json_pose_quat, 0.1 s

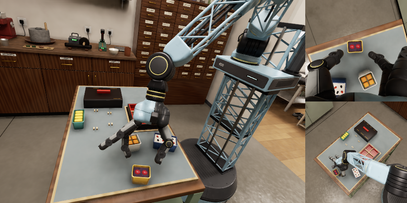R 814 279 100, 25 35 -90, 85 -52 3, 75, tips 0 -50 176, 30 125 157, 0 48 178, -30 122 159. Camera 1006 585 497, -46 -74 -49, -88 44 16
{"arm": {"position": [0.814, 0.279, 0.100], "rotation": [0.095, -0.849, -0.480, -0.199], "gripper": 0.075, "thumb": [0.000, -0.050, 0.176], "index": [0.030, 0.125, 0.157], "middle": [0.000, 0.048, 0.178], "ring": [-0.030, 0.122, 0.159]}}

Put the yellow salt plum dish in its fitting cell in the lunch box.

{"arm": {"position": [0.825, 0.297, 0.089], "rotation": [0.116, -0.827, -0.509, -0.209], "thumb": [0.000, -0.051, 0.176], "index": [0.030, 0.124, 0.157], "ring": [-0.030, 0.125, 0.157]}}
